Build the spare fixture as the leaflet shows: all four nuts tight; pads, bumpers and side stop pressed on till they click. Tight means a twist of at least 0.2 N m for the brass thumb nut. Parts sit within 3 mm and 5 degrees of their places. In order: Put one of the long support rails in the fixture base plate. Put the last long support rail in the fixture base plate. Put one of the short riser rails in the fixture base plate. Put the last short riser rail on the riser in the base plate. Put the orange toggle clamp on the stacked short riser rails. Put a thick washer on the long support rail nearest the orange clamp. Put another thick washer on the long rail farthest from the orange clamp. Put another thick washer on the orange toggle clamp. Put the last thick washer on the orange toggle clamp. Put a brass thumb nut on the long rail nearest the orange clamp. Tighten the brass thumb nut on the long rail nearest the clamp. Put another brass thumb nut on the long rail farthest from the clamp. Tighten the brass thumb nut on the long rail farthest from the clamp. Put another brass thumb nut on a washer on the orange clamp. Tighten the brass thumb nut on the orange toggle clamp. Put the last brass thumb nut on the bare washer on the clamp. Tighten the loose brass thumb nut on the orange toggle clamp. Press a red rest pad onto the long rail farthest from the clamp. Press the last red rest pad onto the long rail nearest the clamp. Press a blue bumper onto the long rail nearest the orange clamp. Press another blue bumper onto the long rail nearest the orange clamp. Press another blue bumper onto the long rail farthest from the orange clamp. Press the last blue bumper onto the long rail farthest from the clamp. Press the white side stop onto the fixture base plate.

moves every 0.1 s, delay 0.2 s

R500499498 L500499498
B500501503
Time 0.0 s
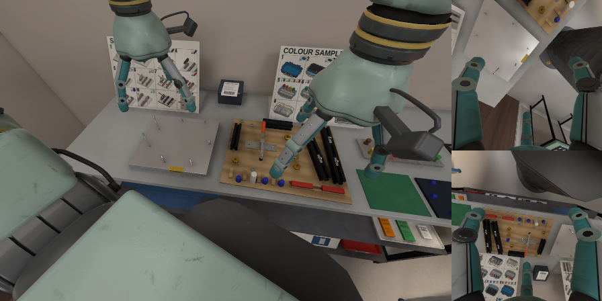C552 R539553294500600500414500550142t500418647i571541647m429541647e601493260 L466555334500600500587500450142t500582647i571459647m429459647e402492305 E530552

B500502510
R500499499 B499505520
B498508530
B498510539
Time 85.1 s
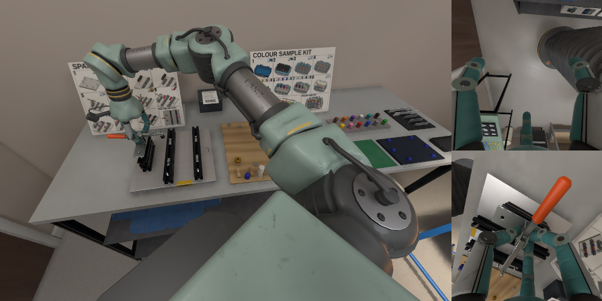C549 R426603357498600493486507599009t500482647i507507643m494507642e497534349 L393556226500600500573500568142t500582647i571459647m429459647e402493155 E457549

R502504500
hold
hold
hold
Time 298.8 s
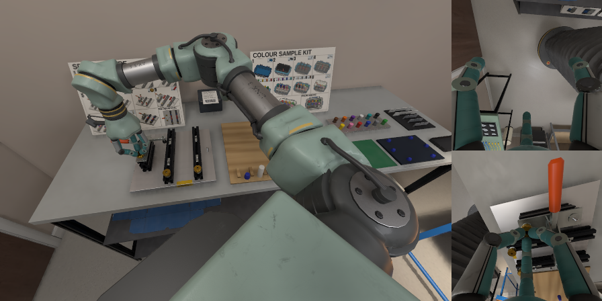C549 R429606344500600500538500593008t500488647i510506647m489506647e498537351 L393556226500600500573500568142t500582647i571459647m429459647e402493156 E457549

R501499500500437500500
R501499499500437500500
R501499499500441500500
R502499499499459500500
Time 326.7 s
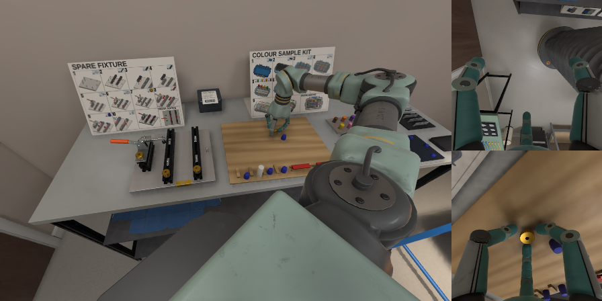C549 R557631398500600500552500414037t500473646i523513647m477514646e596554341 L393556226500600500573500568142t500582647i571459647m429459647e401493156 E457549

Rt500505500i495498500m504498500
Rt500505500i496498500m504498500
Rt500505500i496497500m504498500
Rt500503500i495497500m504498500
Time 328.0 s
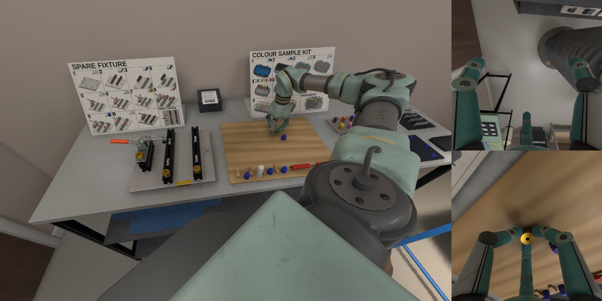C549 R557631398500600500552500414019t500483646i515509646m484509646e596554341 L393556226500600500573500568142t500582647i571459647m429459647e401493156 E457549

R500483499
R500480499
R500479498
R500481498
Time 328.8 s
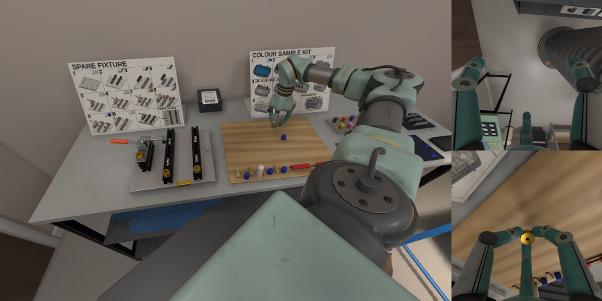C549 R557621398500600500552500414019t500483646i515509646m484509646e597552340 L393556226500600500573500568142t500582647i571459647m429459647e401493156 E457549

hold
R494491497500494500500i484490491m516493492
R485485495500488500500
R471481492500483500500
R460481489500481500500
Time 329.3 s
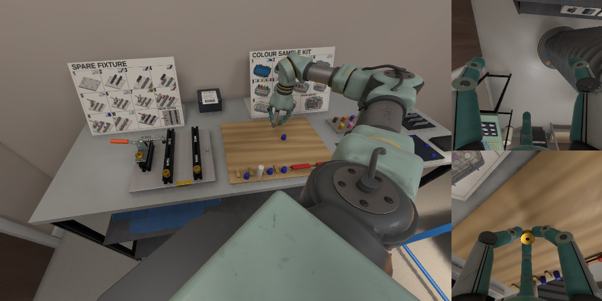C549 R555619397500600500557500418019t500483646i516509646m484509646e597552341 L393555226500600500573500568142t500582647i571459647m429459647e401493156 E457549

R450482486500480500500
R444483485500479500500e474494518 Le499500501
R440485484500478500500
R439486484500478500500
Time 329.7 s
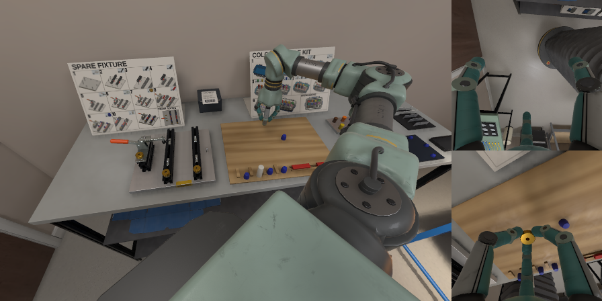C549 R541613394500600500573500432019t500483646i516509646m485510646e593551344 L393556226500600500573500568142t500582647i571459647m429459647e401493156 E457549

R438487483500479500500
R437488483500480500500
R436489484500480500500
R437490484500480501500i483492490m515491492
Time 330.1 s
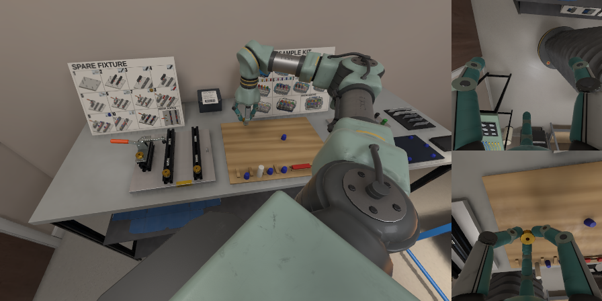C549 R519609388500600500589500455019t500483646i516509646m485510646e581549351 L393556226500600500573500568142t500582647i571459647m429459647e401493156 E457549

R437490485499480501500
R438490485500480501500
R438491485500480500500
R438492485500480500500i485491491
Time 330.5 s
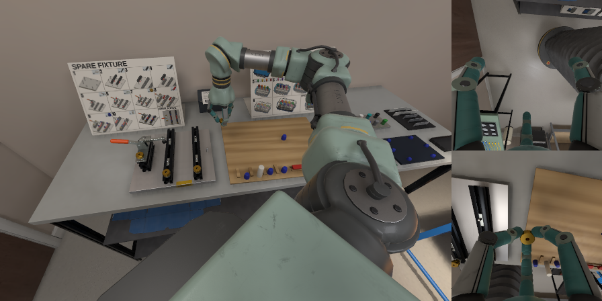C549 R493605382500600500598500482019t500483646i515510646m484509646e559547359 L393556226500600500573500568142t500582647i571459647m429459647e401493156 E457549

R438492485500480500500
R437493485500480501500
R438495485501480501500
R438496485501479501500
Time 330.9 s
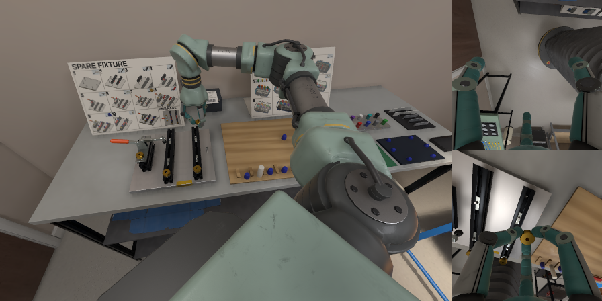C549 R472603378501600499600500504019t500483646i515510646m484509646e544545361 L393556226500600500573500568142t500582647i571459647m429459647e401493156 E457549

R439497485500479501500
R439497484500479500500
R443499485500479500500
R448501486501480501500
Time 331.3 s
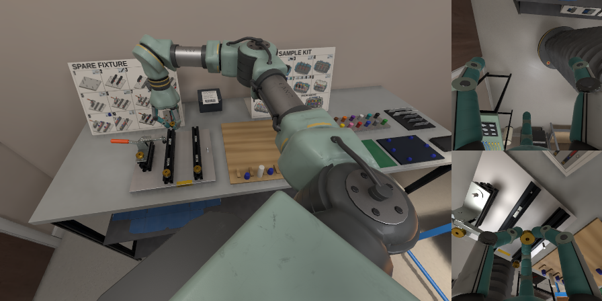C549 R449602373500600499595500530019t500483646i515510646m484509646e522543360 L393556226500600500573500568142t500582647i571459647m429459647e402493156 E457549

R456503488501481501500i485490491m516493492
R464505490501483501500
R475507493500485501500
R484508496500488501500
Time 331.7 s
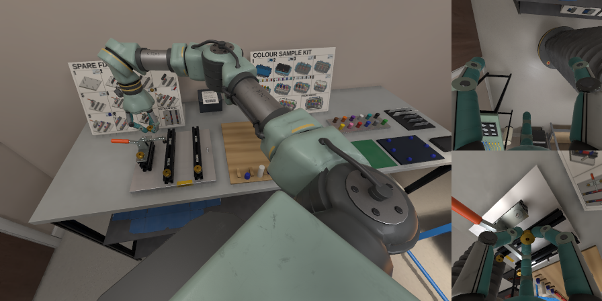C549 R431603368500600500585500553019t500483646i515509646m484509646e502542353 L393556226500600500573500568142t500582647i571459647m429459647e402493156 E457549

R493506498
R498502499500497500500
hold
hold
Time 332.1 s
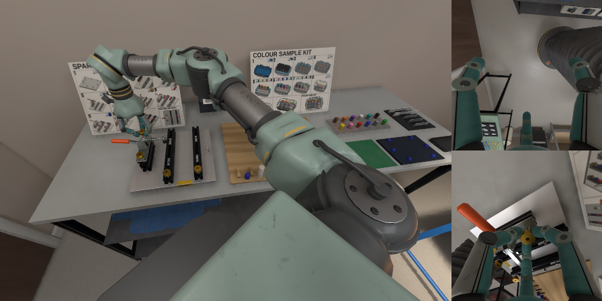C549 R424606366500600500577500564019t500483646i515509646m484509646e493544349 L393556226500600500573500568142t500582647i571459647m429459647e402493156 E457549

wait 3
R503499500
R504499500
hold
hold
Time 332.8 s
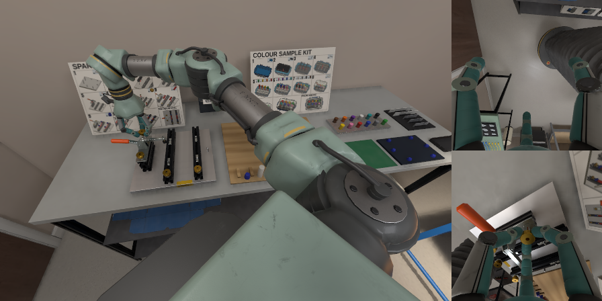C549 R424606367500600500576500565019t500483646i515509646m484509646e493544349 L393556226500600500573500568142t500582647i571459647m429459647e402493156 E457549

hold
R501499501
R500500501
R500502501
R501503500
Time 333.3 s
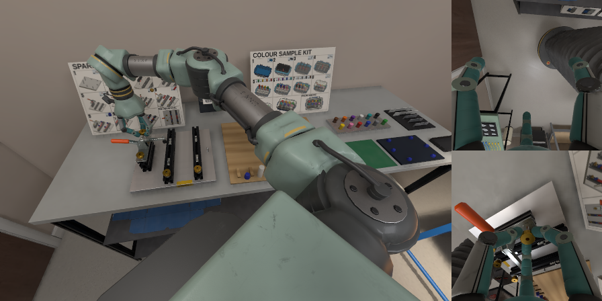C549 R424607367500600500576500564019t500483646i515509646m484509646e493544349 L393556226500600500573500568142t500582647i571459647m429459647e402493156 E457549

R502505500
R502506500
R502506500
R502505500
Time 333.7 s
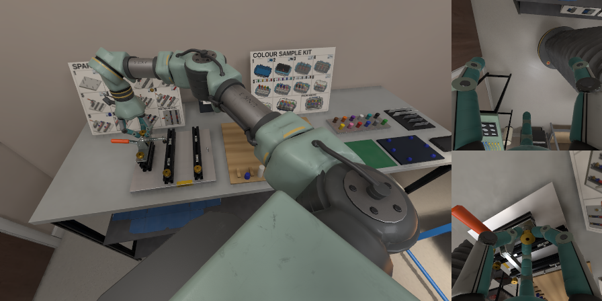C549 R424609367500600500576500565019t500483646i515509646m484509646e493546348 L393556226500600500573500568142t500582647i571459647m429459647e402493156 E457549

hold
R501501500
hold
hold
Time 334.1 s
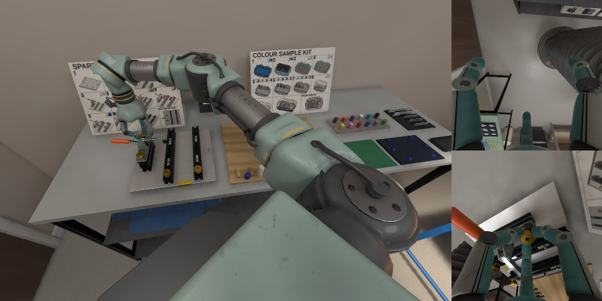C549 R424610367500600500576500564019t500483646i515509646m484509646e492547348 L393556226500600500573500568142t500582647i571459647m429459647e402493156 E457549

hold
R501499500t500515492i482488489m521491489
R501500500m520491489
Rt500505498i493496497m507497497
Rt500499500i501500500m499500500
Rt500497500i502501500m498501500
R502500500t500496500i503501500m497501500
Rt500496500i503502500m498502500
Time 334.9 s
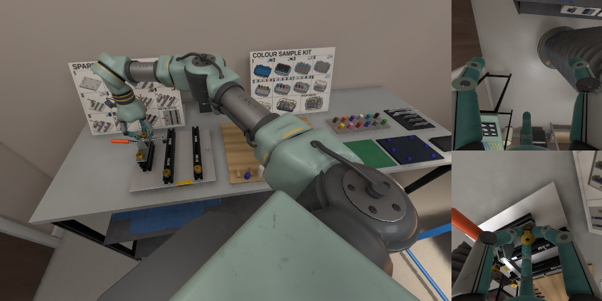C549 R424611367500600500576500564022t500482646i516510646m482510646e492547349 L393556226500600500573500568142t500582647i571459647m429459647e402493156 E457549

Ri502501500m498501500
Rt500498500m499501500
R502497499i501501500
R502492500t500499500i502501500
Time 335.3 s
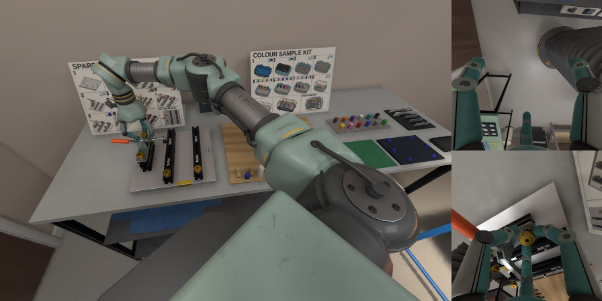C549 R424611367500600500576500565029t500478646i519511646m480511646e492547348 L393556226500600500573500568142t500582647i571459647m429459647e402493156 E457549

R502487500
R503484500
R503485500t500503500i497498500m503498500
R503489500t500511500i491494500m510494500
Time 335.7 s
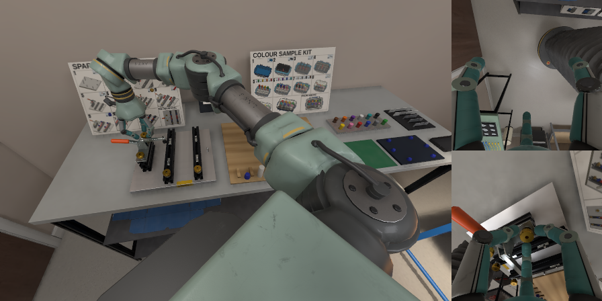C549 R424608367500600500576500564031t500477646i521512646m480512646e493545348 L393556226500600500573500568142t500582647i571459647m429459647e402493156 E457549

Ri491494500
R502498499t500502499i496498498m504498498
Rt500512494i484491491m517491490
Rt500501500i498499500m502499499
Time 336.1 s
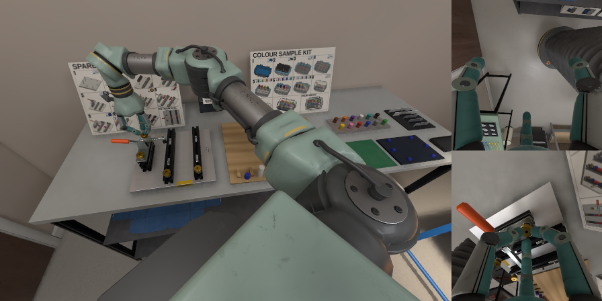C549 R425605367500600500576500565012t500486646i513507646m488507646e493543349 L393556226500600500573500568142t500582647i571459647m429459647e402493156 E457549

Rt500510496i488493494m513493494
Rt500518489i478488483m522488483
Rt500498502i503502503m496502503
Rt500502499i495498498m504498498
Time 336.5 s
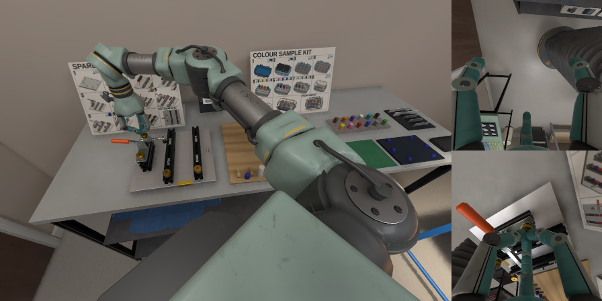C549 R425605367500600500576500565000t500491645i507503644m494503644e493543348 L393556226500600500573500568142t500582647i571459647m429459647e402493156 E457549

Rt500496503i504503504m496503504
Rt500504498i494497497m506497497
R502499500500496500500t500497502i502502502m497502502
R502499500500479500500t500498501i502502501
R501499500500459501500
R501499499500446501500i502501501
R502499499501441501500
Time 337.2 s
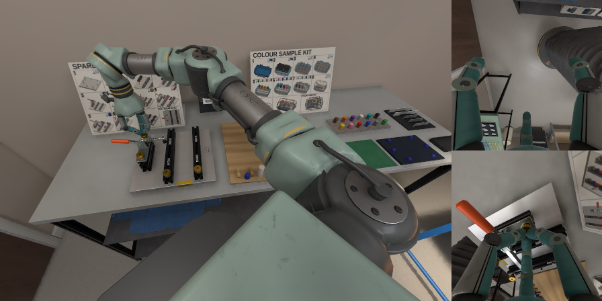C549 R425605367500600500571500571004t500489646i508505646m492505646e493543348 L393556226500600500573500568142t500582647i571459647m429459647e402493156 E457549

R502498499501440500500
R502498500500440500500
R502499500500440500500
R502499500500444500500
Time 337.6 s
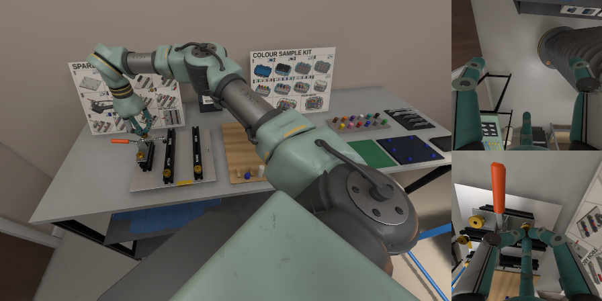C549 R425605367500600500498500600007t500489646i510506647m490505646e493541348 L393556226500600500573500568142t500582647i571459647m429459647e402493156 E457549

R502499500500461500500
hold
hold
hold
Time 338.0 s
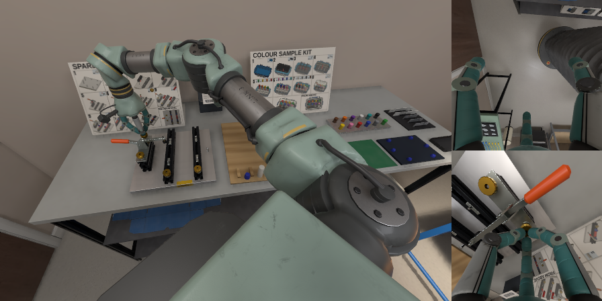C549 R425605368500600500443500582007t500489646i510506647m490505646e493540348 L393556226500600500573500568142t500582647i571459647m429459647e402493156 E457549

hold
R502501498
R502504498
R503507498
R502507499500503500500
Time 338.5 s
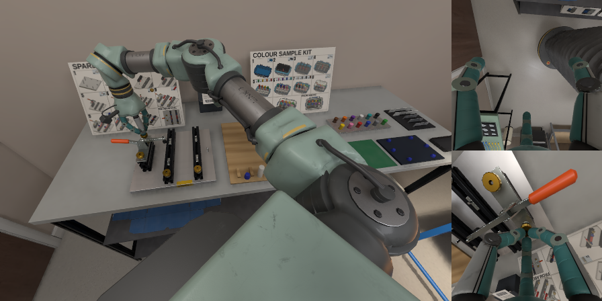C549 R425606367500600500440500580007t500489646i510506647m490505646e493540348 L393556226500600500573500568142t500582647i571459647m429459647e402493156 E457549

R503507500500521500500
R502507500500542500500e497513500
R502507500499557500500
R502507500499562500500t500499501m499500501
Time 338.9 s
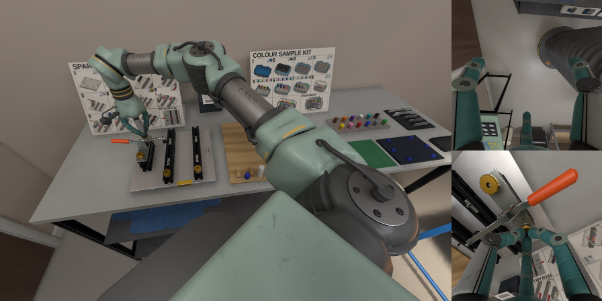C549 R424607368499600500452499588006t500489646i510505646m491506646e493541349 L393556226500600500573500568142t500582647i571459647m429459647e402493156 E457549

R502507500499562499500
R503507499499562499500
R502507499500563499500i500501501
R502507499500563500500t500499501m498500501
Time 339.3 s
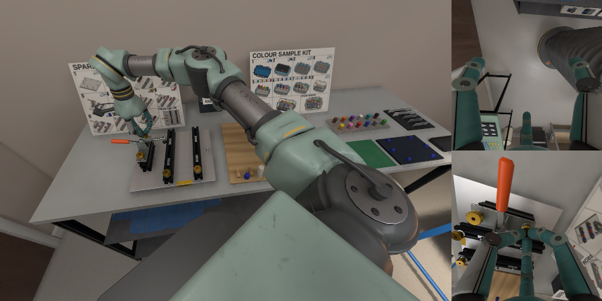C549 R424607368499600500516500599006t500489646i510505646m491506646e492543349 L393556226500600500573500568142t500582647i571459647m429459647e401493156 E457549

R502507499500563500500i500501501
R503507499499563500500
R502507499499563500500t500498501
R502507499499562499500e498513498
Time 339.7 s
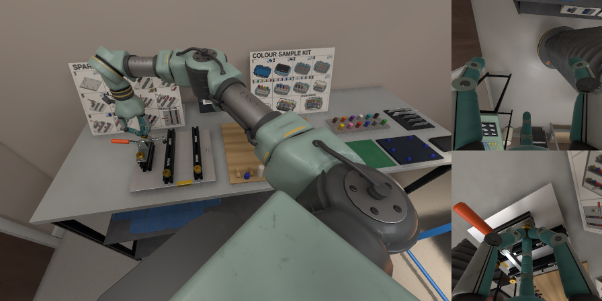C549 R424607368499600501587500550006t500489646i510506646m491506646e493545349 L393556226500600500573500568142t500582647i571459647m429459647e401493156 E457549

R502507499499562499500i501501501e496516499
R502507499499563499500m497499501e497516498
R502507499499563500500t500497501e497512500
R502507499500563500500i500502501
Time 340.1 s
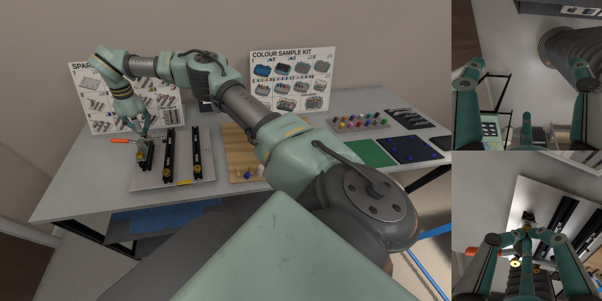C549 R424607368500600500597500474006t500489646i510505646m491506646e492548349 L393556226500600500573500568142t500582647i571459647m429459647e401492156 E457549

R502507499500562500500
R501507499499562500500
R501507499499563500500t500497502m497500502
R501507499499563499500
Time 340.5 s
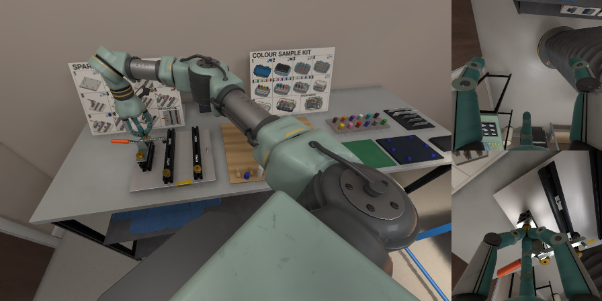C549 R424607368500600501558501419006t500489646i510505646m490506646e493550349 L393556226500600500573500568142t500582647i571459647m429459647e401493156 E457549

R501507499499563499500
R501508499500562500500i500503501
R501508499500562500500
R502508500499563500500i500504501e497516498
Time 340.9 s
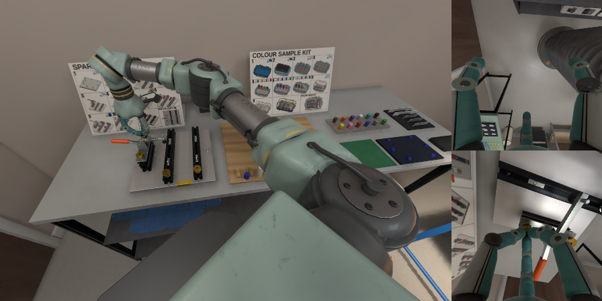C549 R424607368500600500484500401006t500489647i510505647m491505647e492552349 L393556226500600500573500568142t500582647i571459647m429459647e401493156 E457549

R502508500499563500500e496513498
R502508500499563500500m496501501e498512498
R502508500499563499500e497505498
R502508500499563500500
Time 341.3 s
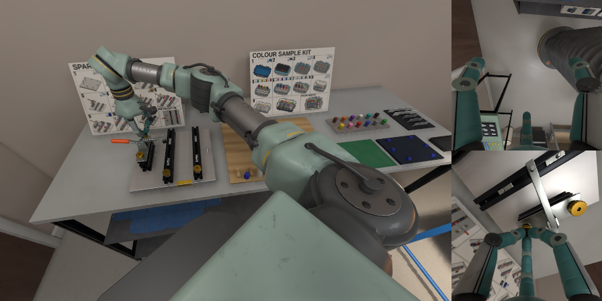C549 R424607368499600500419500442006t500489647i510505647m491505647e492555349 L393556226500600500573500568142t500582647i571459647m429459647e401493157 E457549

R501508500499562500500
R501508500500559500500t500496501
R502508500500541500500
hold
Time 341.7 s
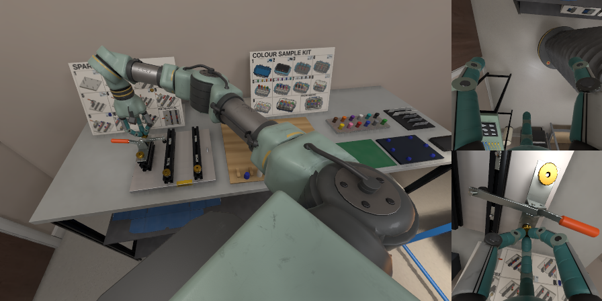C549 R424607368500600500403500525007t500489647i510506647m490505646e492556349 L393556226500600500573500568142t500582647i571459647m429459647e401493157 E457549

R502507500499506500500
Rt500497502i501504502m497502502
hold
hold
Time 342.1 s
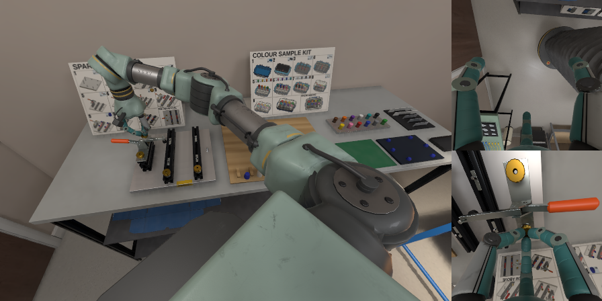C549 R424607368499600500413499549007t500488646i509505646m490505646e492557349 L393556226500600500573500568142t500582647i571459647m429459647e401493157 E457549

R502504500
R502500500500497499500i502504502
R502499500500478500500m498503502
R502498500500456500500i502504501
R502497500500441500500t500502499
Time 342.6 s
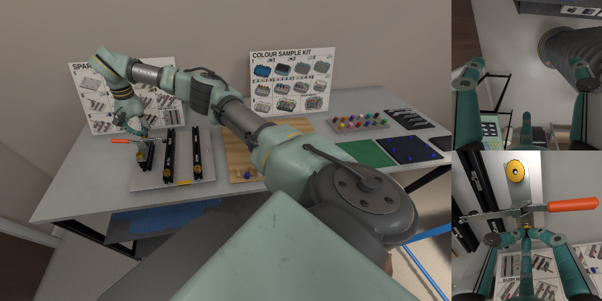C549 R424607368500600499413500549007t500488647i509506647m489505647e492557349 L393556226500600500573500568142t500582647i571459647m429459647e402493156 E457549

R502497499500436500500i502501501
R502497499500436501500i500498499m500501500
R502498499500436501500i499497499m502499499
R502498500500436500500i499497499
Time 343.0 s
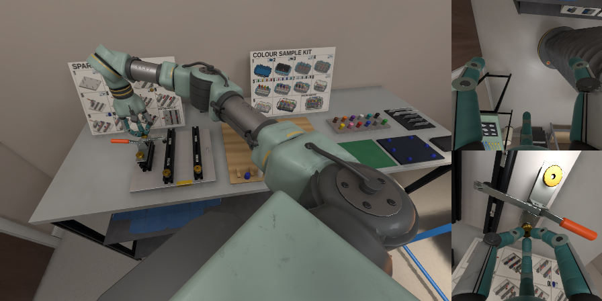C549 R425606367500600499403500478012t500488647i511509648m488508648e493552349 L393556226500600500573500568142t500582647i571459647m429459647e402493155 E457549

R502499500500436500500m502498499
R501498500500436500500m501499499
R502499499500436501500
R502499499500436501500
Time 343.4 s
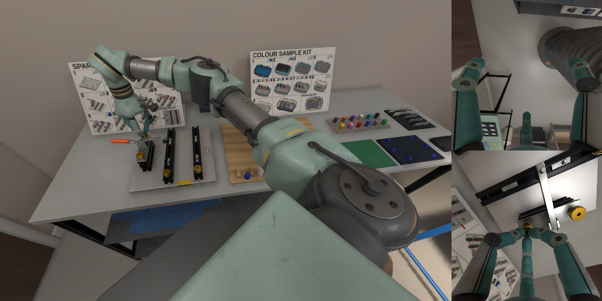C549 R425606368500600499449500414008t500488647i510506647m490506647e493549349 L393556226500600500573500568142t500582647i571459647m429459647e402493155 E457549

R502499499500436501500
R502499500500436500500
R502499500500436500500
R502498500500435500500e497497497
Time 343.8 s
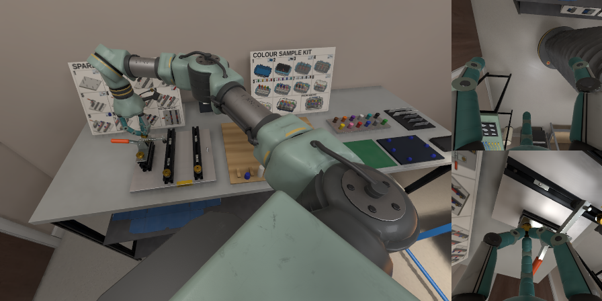C549 R425606367500600500528500404008t500488647i510506647m490506647e493546349 L393556226500600500573500568142t500582647i571459647m429459647e402493156 E457549

R502498499500435500500
R502499499500436500500
R501498499500436501500
R501498500500436501500
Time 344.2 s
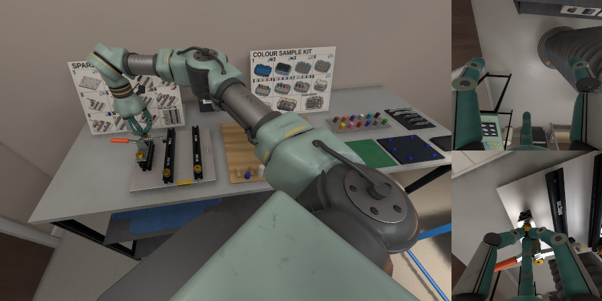C549 R425605367501600500584499446008t500488647i510506647m490506647e493544349 L393555226500600500573500568142t500582647i571459647m429459647e402493156 E457549

R502499499500436500500
R502499500500436500500
R502499499500436500500
R502498500500436501500
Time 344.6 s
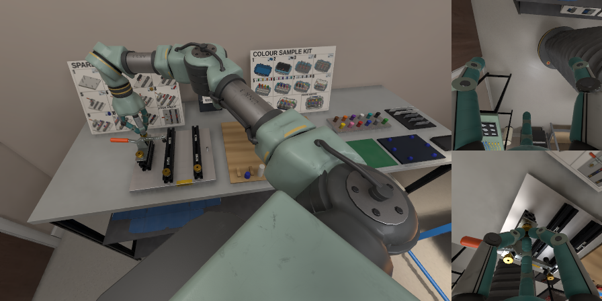C549 R424605367500600500597500523008t500488647i510506647m490506647e493542348 L393554226500600500573500568142t500582647i571459647m429459647e402492156 E457549

R502499500500436501500
R502499500500436500500
R502499499500435500500
R501498499500435500500
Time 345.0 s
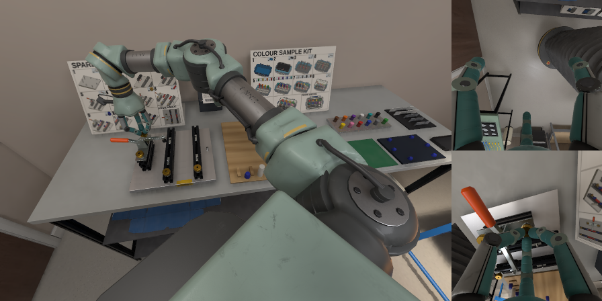C549 R425605367500600500550500587008t500488647i510506647m490506647e493540348 L393555226500600500573500568142t500582647i571459647m429459647e402492156 E457549

R502499499500439500500
R502499500500459500500
R502499499500480500500
hold
